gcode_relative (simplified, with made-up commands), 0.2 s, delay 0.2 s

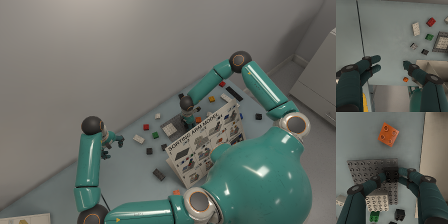R 437 -35 840, 0 0 -100, -100 4 0, 25, tips 0 -21 145, 12 21 146, -12 21 146. L 464 365 1064, 0 0 -100, -1 -100 0, 49, tips 0 34 145, 12 -32 146, -12 -32 146. Base. Camera 4 304 1932, 46 -24 -86, -59 -80 -9

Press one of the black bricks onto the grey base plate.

T1 G91 G1 X0.0 Y-0.8 Z-1.4 A0.0 B0.0 C0.0 S10.4
T2 G91 G1 X0.0 Y0.0 Z0.0 A0.0 B0.0 C0.0 S49.6
